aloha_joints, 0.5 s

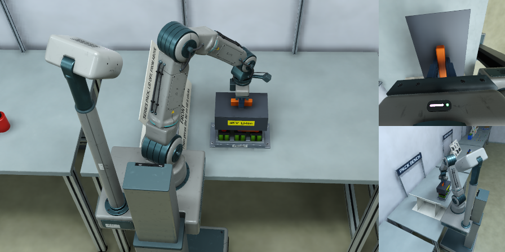R joints 24 15 -19 124 8 42 40, 359 -253 210, 0 1 -100, -100 -3 0, 18. Torso joints 614. Base. Camera -894 -258 1660, 61 10 -79, 10 -99 -5
[0.411, 0.270, -0.333, 2.166, 0.139, 0.728, 0.702, 0.16, 0.614, 0.000, 0.000, 0.000]

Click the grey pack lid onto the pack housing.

[0.466, 0.368, -0.273, 2.203, 0.182, 0.594, 0.665, 0.00, 0.614, 0.000, 0.000, 0.000]
